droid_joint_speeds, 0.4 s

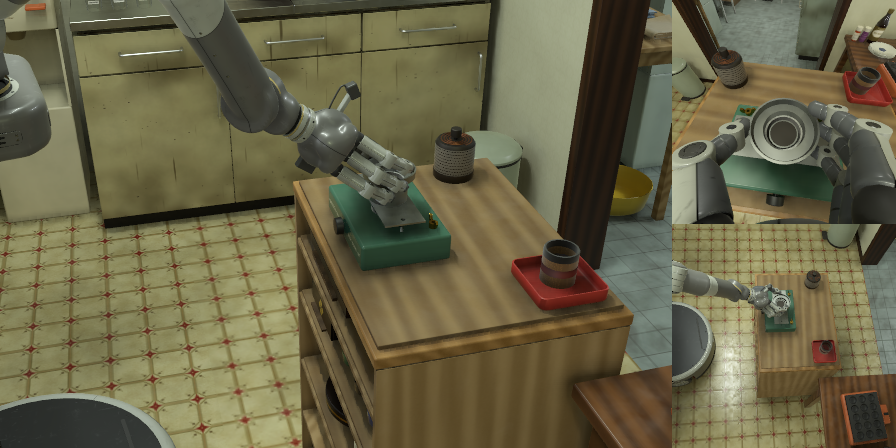R joints 59 54 39 120 5 -38 63, 685 -201 138, 81 -7 -58, -9 -100 0, 86, tips 0 -55 176, 30 39 178, 0 54 178, -30 41 178. Torso joints 834. Camera 64 -1343 803, 36 78 -51, 91 -42 0

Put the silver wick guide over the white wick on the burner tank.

[-0.01, 0.07, -0.02, -0.02, -0.01, -0.04, -0.01, 0.53, 0.000, 0.004, 0.000, 0.000, 0.000, 0.000, 0.000, 0.003, 0.000, 0.000, 0.000, 0.000, 0.000]
